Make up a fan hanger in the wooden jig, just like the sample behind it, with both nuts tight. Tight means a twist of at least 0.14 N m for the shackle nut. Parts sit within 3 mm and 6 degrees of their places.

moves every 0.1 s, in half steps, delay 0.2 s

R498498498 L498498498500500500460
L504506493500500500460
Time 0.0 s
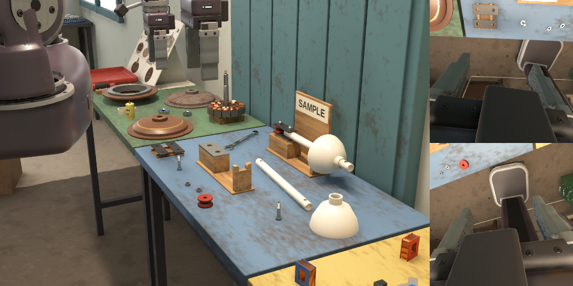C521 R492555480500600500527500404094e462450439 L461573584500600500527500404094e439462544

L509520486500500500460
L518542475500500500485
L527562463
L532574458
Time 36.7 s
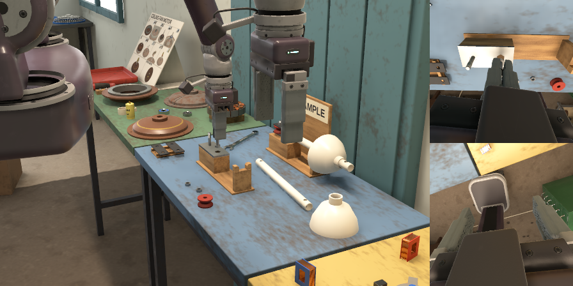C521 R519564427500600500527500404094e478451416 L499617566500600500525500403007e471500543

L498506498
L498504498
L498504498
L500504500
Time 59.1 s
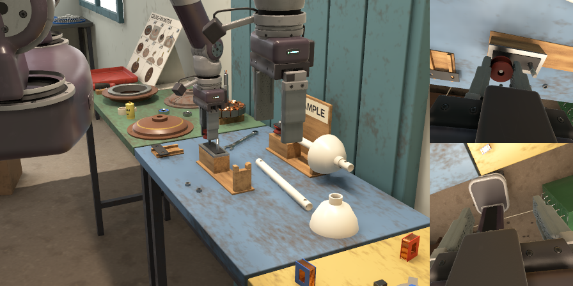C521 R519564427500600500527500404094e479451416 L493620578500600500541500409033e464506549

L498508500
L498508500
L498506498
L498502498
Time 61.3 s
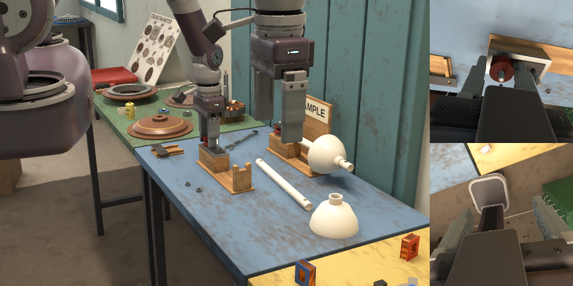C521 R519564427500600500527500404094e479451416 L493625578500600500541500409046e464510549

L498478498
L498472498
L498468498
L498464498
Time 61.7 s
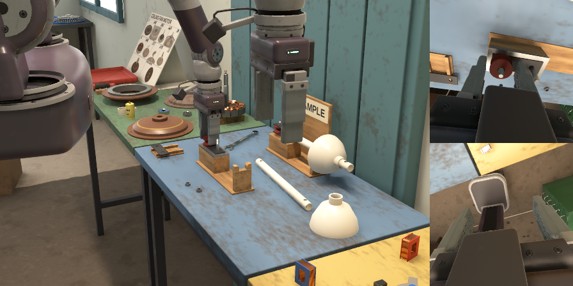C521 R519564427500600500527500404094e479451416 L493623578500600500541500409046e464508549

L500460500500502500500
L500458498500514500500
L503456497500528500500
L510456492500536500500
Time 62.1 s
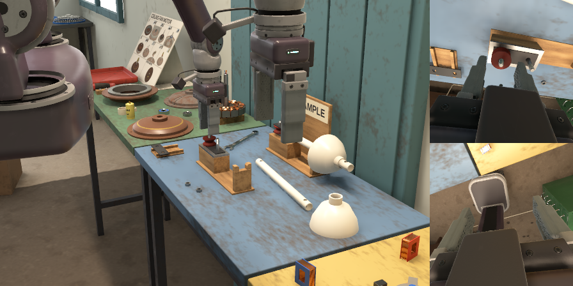C521 R519564427500600500527500404094e479451416 L493615578500600500540500408046e463501548

L521462486500538500500
L531474480500538500500
L538484478500538500500
L540494476500538500500
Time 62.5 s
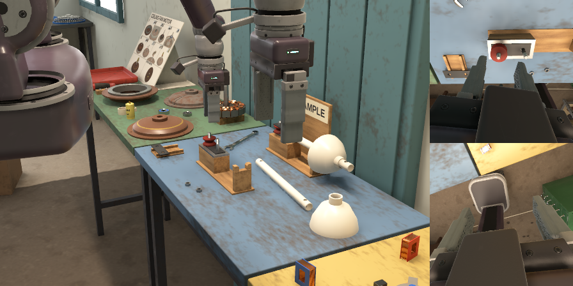C521 R519564427500600500527500404094e479451416 L495606577500600500517500402046e464495546

L540498476500536500500
L540500476500536500500
L540500476500538500500
L540500476500538500500
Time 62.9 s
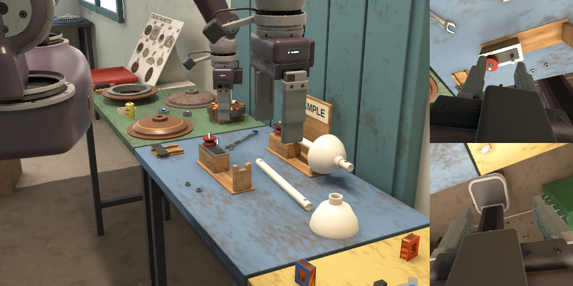C521 R519564427500600500527500404094e479451416 L504605572500600500490500401046e468495542

L538500476500536500500
L538498476500536498500
L538498476500538498500
L538498476500538500500
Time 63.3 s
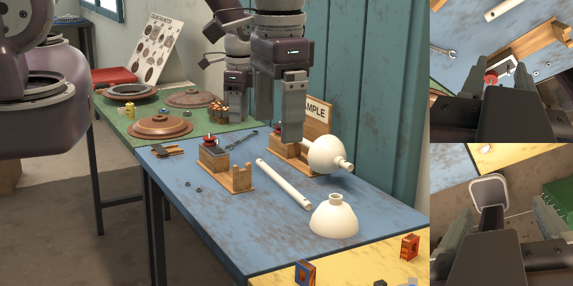C521 R519564427500600500527500404094e479451416 L513605567499600500463500407046e473499539

L540498476500536498500
L538504476498536498500
L536512477500538500500
L533520481500538500500
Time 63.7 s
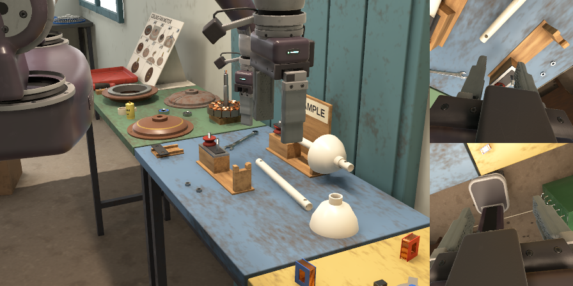C521 R519564427500600500527500404094e479451416 L521605562500600500439500421046e477502535

L528528484500538498500
L521536486500538498500
L513540489500536498500
L506538493500534498500
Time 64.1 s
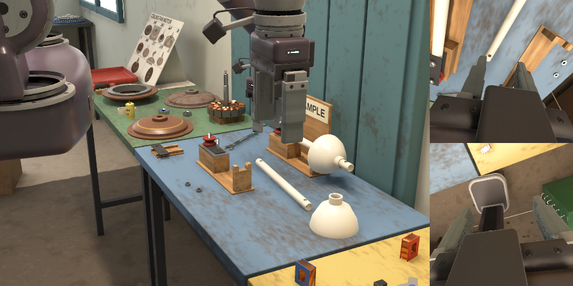C521 R519564427500600500527500404094e479451416 L529610559499600500419499441046e480510533

L501536496500530498500
L500532498500520498500
L498528500500510500500
L498524500500504500500
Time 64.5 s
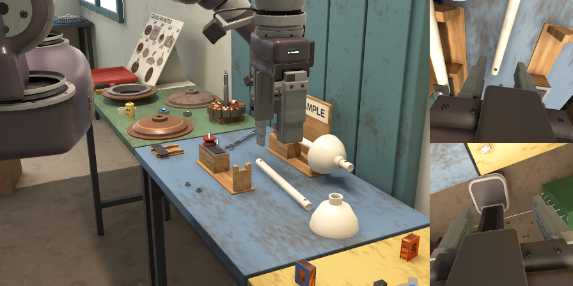C521 R519564427500600500527500404094e479451416 L531618557500600500407500464046e482519532

L500518500
L498514498
L498508498
hold
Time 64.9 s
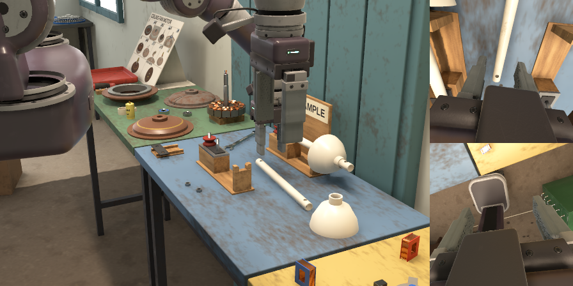C521 R519564427500600500527500404094e479451416 L531624557499600500405499468046e482525532

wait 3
L496498499
hold
hold
L497498497
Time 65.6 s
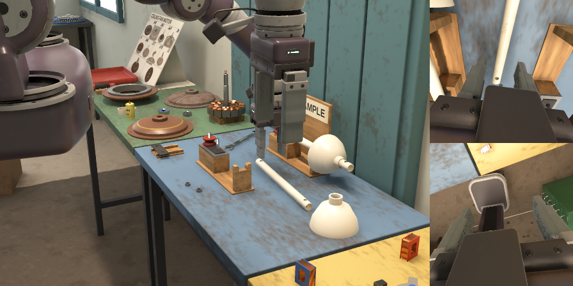C521 R519564427500600500527500404094e479451416 L531625557500600500405500468046e482526532

hold
hold
L498506500500500500484
L498518502
L496528501
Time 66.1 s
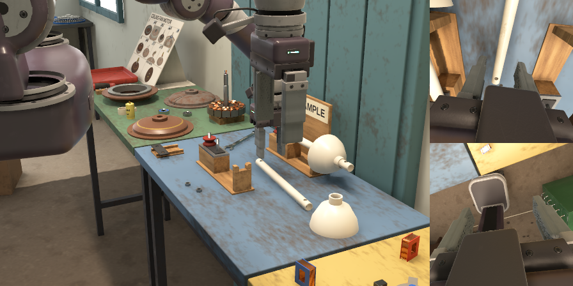C521 R519564427500600500527500404094e479451416 L531625557500600500405500468046e482526532

L496532501
L496536501
L496534499
L498528500
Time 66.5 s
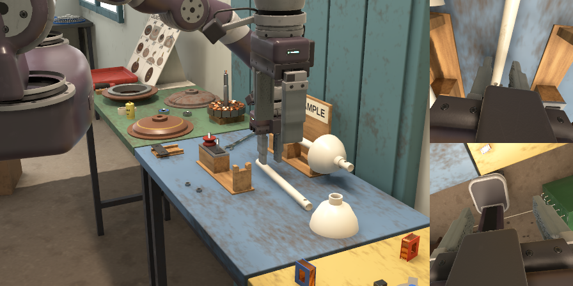C521 R519564427500600500527500404094e479451416 L531631557499600500405499468030e481533532

L500522500
L498512500
hold
hold
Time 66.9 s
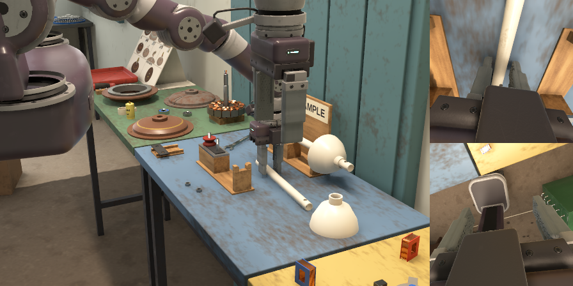C521 R519564427500600500527500404094e479451416 L531637558499600500405499468030e479542531

hold
L498498498500500498470
hold
L496496499500500500500
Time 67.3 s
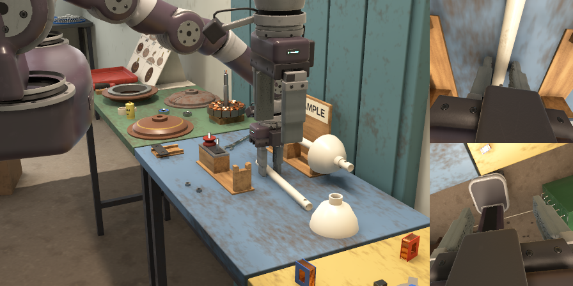C521 R519564427500600500527500404094e479451416 L531638558500600500405500468029e479543531

hold
hold
hold
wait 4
L498486498
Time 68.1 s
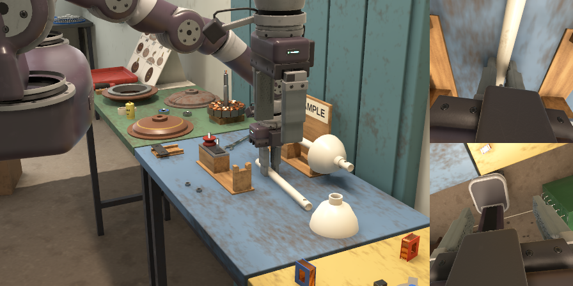C521 R519564427500600500527500404094e479451416 L531638558500600500405500468018e479543531

L499474496e511462505
L499456496e519436508
L497440497
L497430497
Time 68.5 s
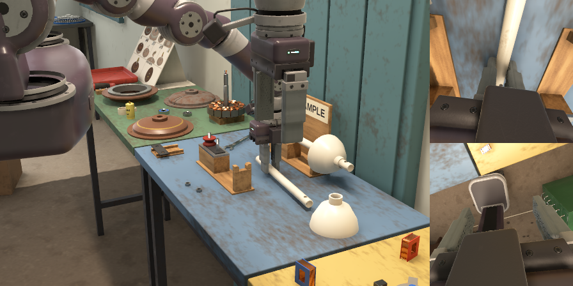C521 R519564427500600500527500404094e479451416 L531636558500600500405500468018e480539531

L497424497500498502500
L493422496500496502500
L486422497498494500500
L470432495498494500500
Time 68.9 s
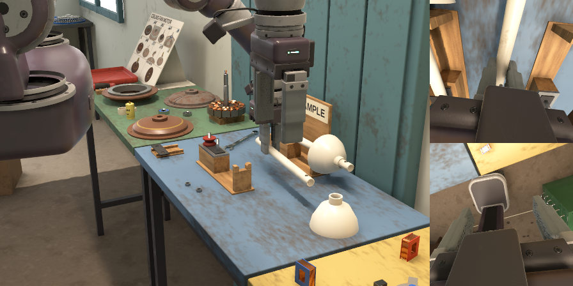C521 R519564427500600500527500404094e479451416 L531621557500600501406500467018e483521532

L452442493498494502500
L437460490
L429474486500496502500
L426486483500494502500
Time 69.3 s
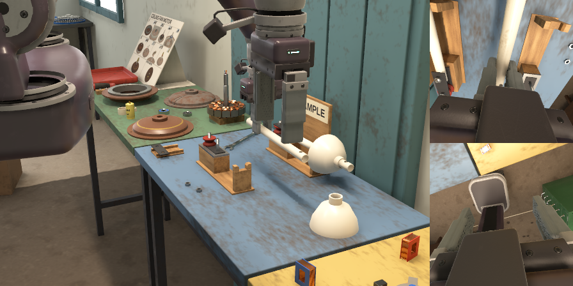C521 R519564427500600500527500404094e479451416 L524608556500600500407501463018e480504533

L425492485498494502500
L435506488498496502500
L451518491
L470524495500498500500
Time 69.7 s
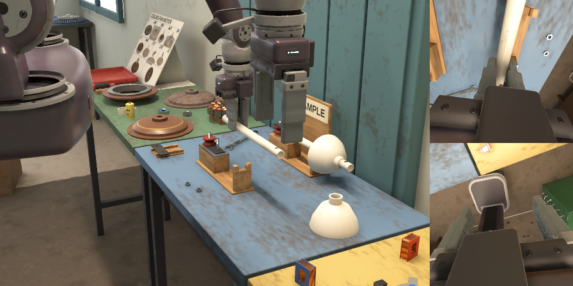C521 R519564427500600500527500404094e479451416 L509606554500600500408500460018e475492533

L486524497
L496512499
hold
hold
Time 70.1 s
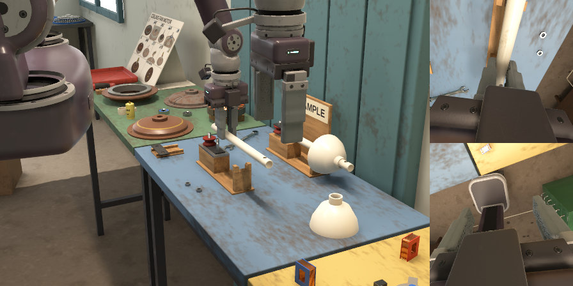C521 R519564427500600500527500404094e479451416 L504612553500600500409500459018e474493534

hold
L498498498
L500502500
L500508502
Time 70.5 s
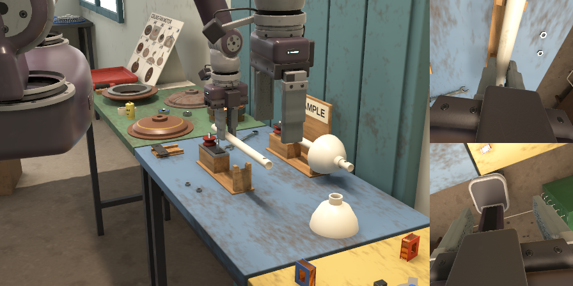C521 R519564427500600500527500404094e479451416 L504612553500600500409500459018e474494534

L498510502
L496510499
L498508498
L498506498
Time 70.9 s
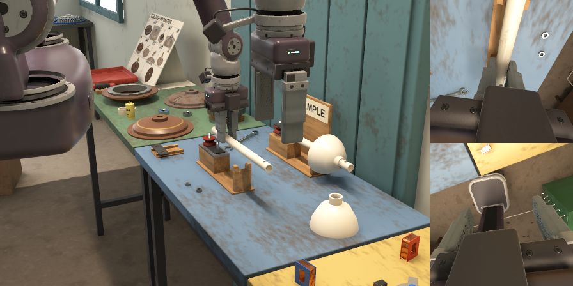C521 R519564427500600500527500404094e479451416 L504614554500600500409500459018e474496535

L498506498
L498504500
L498504500
L498504498
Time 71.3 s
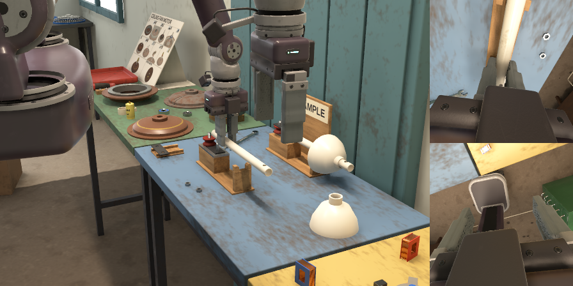C521 R519564427500600500527500404094e479451416 L504616553500600500409500459018e475497535

L498504498
L498504498
L498506500
L498508500
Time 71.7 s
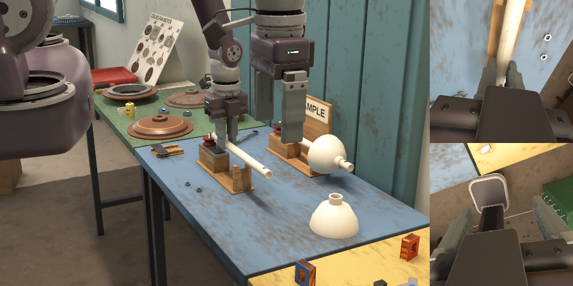C521 R519564427500600500527500404094e479451416 L504618554500600500409500459018e475499535

L498506500
L498504498
L498504498
L498502498
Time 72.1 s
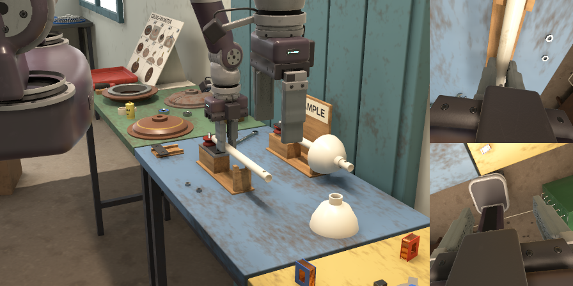C521 R519564427500600500527500404094e479451416 L504620554500600500409500459018e475501536

L498502498
L498504498
L498506498
L498504498
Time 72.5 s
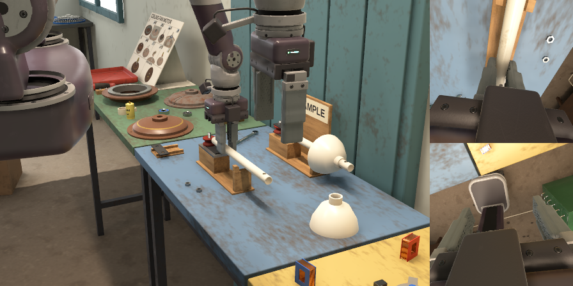C521 R519564427500600500527500404094e479451416 L504621554500600500409500459018e476502536

L498504498
L498506498
L498506498
L498504498
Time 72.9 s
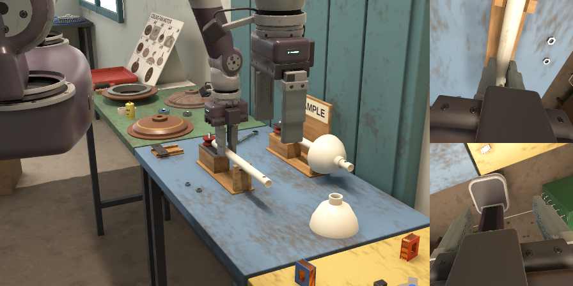C521 R519564427500600500527500404094e479451416 L504623553500600500409500459018e476503536

L498502498
L498502500
L498496500
hold
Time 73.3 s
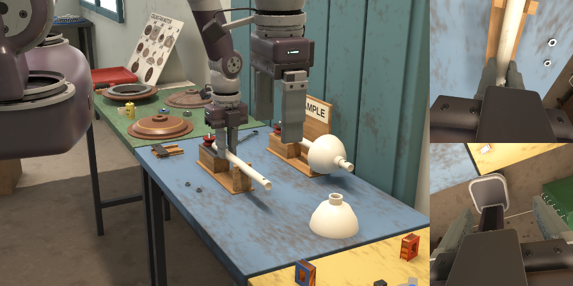C521 R519564427500600500527500404094e479451416 L504624553500600500409500459018e476505536

hold
hold
hold
hold
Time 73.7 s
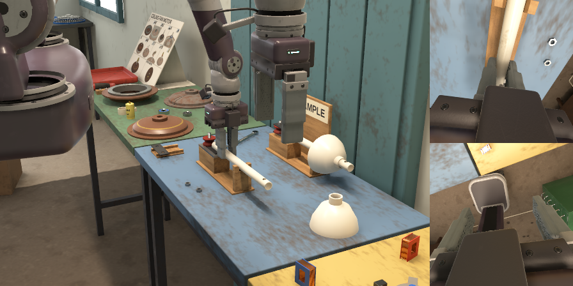C521 R519564427500600500527500404094e479451416 L504624553500600500409500459018e476505536

L498498498498500500522
L498498498500500500500
hold
hold
hold
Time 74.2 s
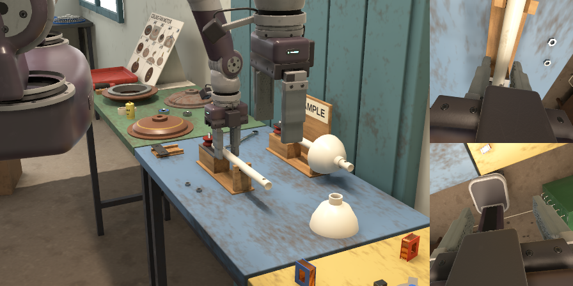C521 R519564427500600500527500404094e479451416 L504624553500600500409500459040e476505536

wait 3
L498500500
hold
hold
L500496500
